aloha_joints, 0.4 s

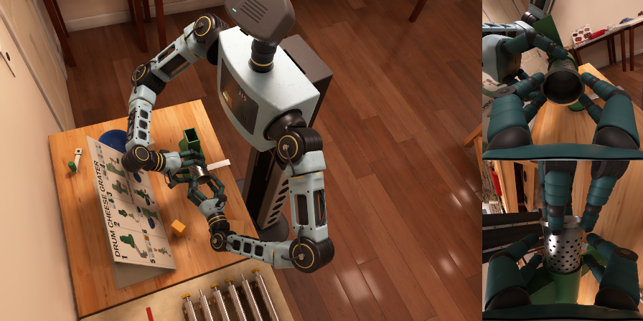R joints 48 19 -71 89 102 -102 80, 263 5 152, -77 18 -61, 61 -9 -79, 68, tips 19 -42 131, 19 42 131, -19 42 131, -19 -42 131. L joints 31 61 -86 105 -13 52 110, 259 55 140, -17 -99 0, -91 16 -38, 50, tips 20 33 130, 19 -33 131, -19 -33 131, -19 33 131. Torso joints 842. Base. Camera 548 602 1301, -33 -41 -85, -86 51 8
[0.539, 1.059, -1.497, 1.824, -0.226, 0.913, 1.927, 0.45, 0.020, 0.033, 0.130, 0.019, -0.033, 0.131, -0.019, -0.033, 0.131, -0.019, 0.033, 0.131, 0.830, 0.325, -1.237, 1.560, 1.780, -1.774, 1.398, 0.61, 0.019, -0.042, 0.131, 0.019, 0.042, 0.131, -0.019, 0.042, 0.131, -0.019, -0.042, 0.131, 0.842, 0.000, 0.000, 0.000]

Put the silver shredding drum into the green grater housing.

[0.538, 1.060, -1.496, 1.827, -0.225, 0.912, 1.926, 0.32, 0.019, 0.013, 0.125, 0.019, -0.001, 0.120, -0.019, 0.000, 0.120, -0.019, 0.000, 0.120, 1.049, 0.345, -1.247, 1.460, 1.901, -1.837, 1.217, 0.62, 0.019, -0.043, 0.131, 0.019, 0.042, 0.131, -0.019, 0.042, 0.131, -0.019, -0.042, 0.131, 0.841, 0.000, 0.000, 0.000]
